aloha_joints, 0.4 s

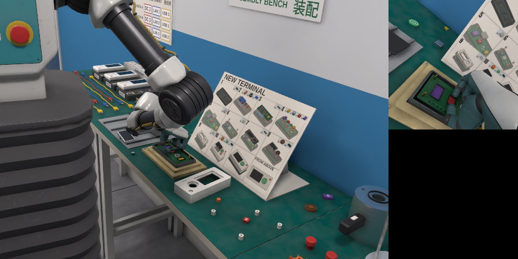R joints -44 33 109 -15 -68 109, 162 -465 22, 3 1 -100, 19 -98 0, 8, tips 18 30 107, 18 62 109, 6 45 63, -10 43 56, -22 42 51. Torso joints 458. Base. Camera -902 -44 625, 83 -39 -41, -40 -91 5
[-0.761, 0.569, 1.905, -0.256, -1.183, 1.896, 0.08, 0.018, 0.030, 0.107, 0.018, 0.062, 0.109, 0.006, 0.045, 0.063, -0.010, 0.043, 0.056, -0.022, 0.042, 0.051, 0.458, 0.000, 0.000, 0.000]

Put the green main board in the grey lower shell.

[-0.764, 0.573, 1.910, -0.252, -1.187, 1.898, 0.09, 0.018, 0.028, 0.108, 0.018, 0.063, 0.109, 0.006, 0.045, 0.063, -0.010, 0.043, 0.056, -0.022, 0.042, 0.050, 0.458, 0.000, 0.000, 0.001]
